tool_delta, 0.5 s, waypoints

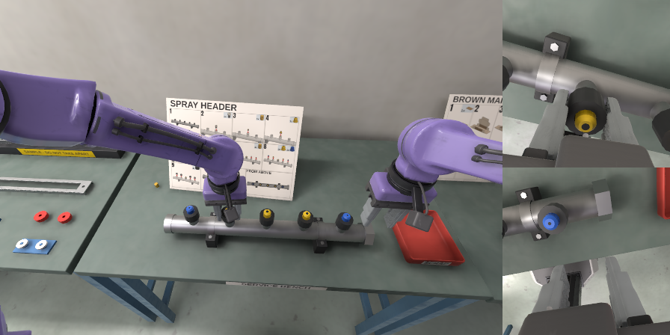R 274 434 264, 0 100 0, 100 0 -8, 40. L -59 516 329, 0 100 0, 100 0 5, 37. Base. Head 5 46. Camera 626, 0 72 69, 100 0 0

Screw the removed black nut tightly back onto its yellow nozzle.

R500500500 L498500502501500604490 B500500500
